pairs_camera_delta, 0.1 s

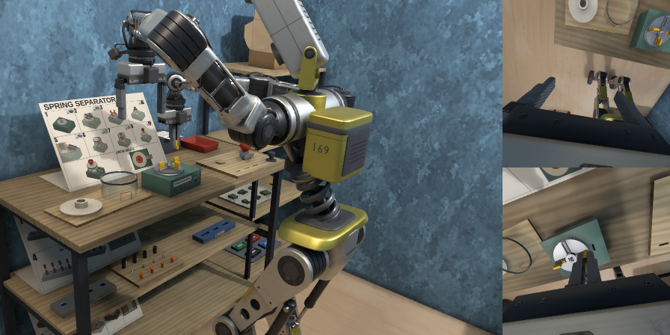R -265 -87 1475, -7 94 33, 65 -21 73, 5. L -275 -142 1075, -8 94 33, 61 -21 76, 110. Base. Camera 573, 8 -94 -33

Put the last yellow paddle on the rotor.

R: position x=-23 y=+4 z=-17 rotation rx=+0.8 ry=-6.7 rz=-1.8 grip=-5 | L: position x=+0 y=+0 z=+0 rotation rx=+0.1 ry=+0.0 rz=+0.0 | base forward=+0 left=+0 turn_left=+0.0
